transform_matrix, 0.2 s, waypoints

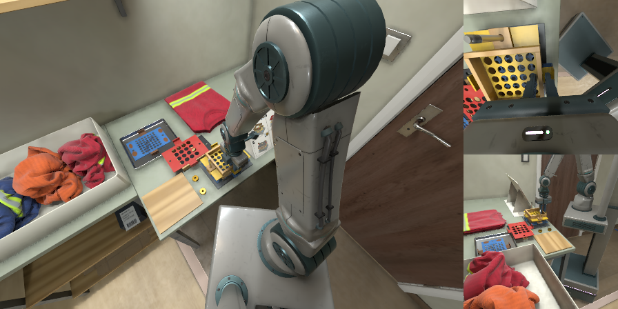R 335 183 79, 0 0 -100, -72 -69 0, 17. Base. Head 6 57. Camera -7 157 702, 54 5 -84, 10 -100 0
matrix: 0.692 -0.722 0.004 0.335 -0.722 -0.692 0.000 0.183 0.003 -0.003 -1.000 0.079; gripper: 0.017
base: 0.000 0.000 0.000
head: 0.099 1.000

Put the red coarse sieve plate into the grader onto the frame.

matrix: 0.691 -0.723 -0.001 0.336 -0.723 -0.691 -0.002 0.184 0.001 0.002 -1.000 0.092
